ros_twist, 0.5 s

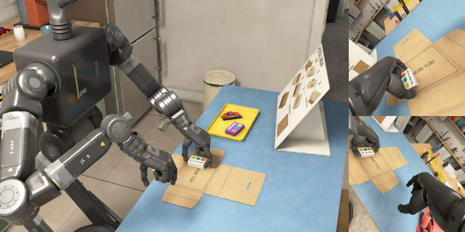R 405 -182 116, 0 0 -100, 91 42 0, 40, tips 15 9 125, 15 84 125, 6 44 75, -10 40 67, -21 39 59. L 425 72 21, 0 0 -100, -100 0 0, 48, tips 15 -4 125, 15 -90 126, 6 -44 73, -10 -41 62, -21 -40 56. Base. Camera 834 -1014 869, -36 79 -50, 92 39 -3

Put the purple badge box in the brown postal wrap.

right_twist: {linear: {x: 0.000, y: -0.001, z: 0.000}, angular: {x: 0.00, y: 0.00, z: 0.00}}
right_gripper: {position: 0.040}
right_thumb: {thumb_x: 0.000, thumb_y: 0.000, thumb_z: 0.000}
right_index: {index_x: 0.000, index_y: 0.000, index_z: 0.000}
right_middle: {middle_x: 0.000, middle_y: 0.000, middle_z: 0.000}
right_ring: {ring_x: 0.000, ring_y: 0.000, ring_z: 0.000}
right_little: {little_x: 0.000, little_y: 0.000, little_z: 0.000}
left_twist: {linear: {x: 0.014, y: 0.059, z: 0.091}, angular: {x: 0.00, y: 0.00, z: -0.06}}
left_gripper: {position: 0.048}
left_thumb: {thumb_x: 0.000, thumb_y: -0.004, thumb_z: 0.000}
left_index: {index_x: 0.000, index_y: 0.004, index_z: 0.000}
left_middle: {middle_x: 0.000, middle_y: 0.000, middle_z: 0.000}
left_ring: {ring_x: 0.000, ring_y: 0.000, ring_z: 0.005}
left_little: {little_x: -0.001, little_y: 0.002, little_z: 0.005}
cmd_vel: {linear: {x: 0.000, y: 0.000}, angular: {z: 0.000}}
